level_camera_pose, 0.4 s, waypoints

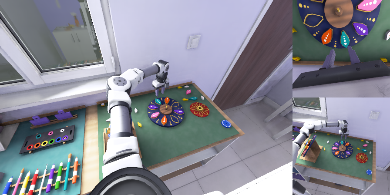R 101 581 627, 1 100 1, -85 1 -53, 41. Base. Camera 1438, 0 71 71, 100 0 0
R525645407501600501415501447041 B500500500

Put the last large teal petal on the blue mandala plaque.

R525645407500600500415501447041 B499497500
